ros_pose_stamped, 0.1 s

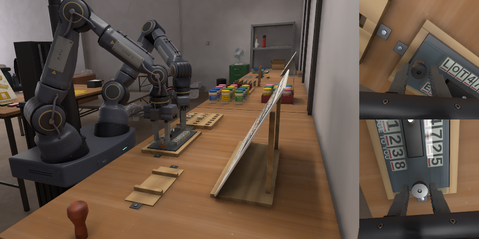R 396 -20 53, 0 0 -100, 100 -4 0, 33. L 401 178 54, 0 0 -100, 47 -88 0, 33. Base. Camera 798 -828 361, -37 89 -26, 93 37 -4
right_pose: {position: {x: 0.3962, y: -0.0199, z: 0.0532}, orientation: {x: 0.722, y: 0.692, z: 0.000, w: 0.001}}
right_gripper: {position: 0.0333}
left_pose: {position: {x: 0.4012, y: 0.1775, z: 0.0535}, orientation: {x: 0.971, y: 0.241, z: -0.001, w: 0.000}}
left_gripper: {position: 0.0333}
base: {forward: 0.0000, left: 0.0000, turn_left: 0.000}

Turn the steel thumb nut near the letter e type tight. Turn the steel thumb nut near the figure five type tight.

right_pose: {position: {x: 0.3961, y: -0.0195, z: 0.0536}, orientation: {x: 0.537, y: 0.844, z: -0.001, w: 0.001}}
left_pose: {position: {x: 0.4012, y: 0.1779, z: 0.0537}, orientation: {x: 0.885, y: 0.465, z: -0.001, w: 0.001}}
